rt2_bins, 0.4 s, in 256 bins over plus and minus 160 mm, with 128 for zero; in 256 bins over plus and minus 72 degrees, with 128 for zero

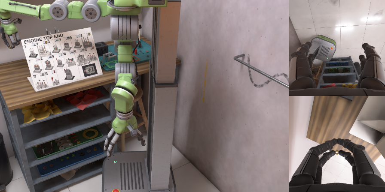R 716 -343 1014, 3 -19 -98, -78 61 -14, 0, tips 18 -5 146, 18 7 146, -18 12 147, -18 -12 147. L 96 469 924, 0 0 -100, 93 37 0, 126, tips 18 74 147, 18 -74 147, -18 -74 147, -18 74 147. Base. Camera 123 1432 1782, -9 -84 -54, -100 9 2

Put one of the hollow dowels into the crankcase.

0 90 56 143 120 142 120 255 128 128 128 128 128 128 128 128 128 128 128 128 128 128 128 128 128 128 0 128 128 128 128 128 128 128 128 128 128 128 128 128 128 128
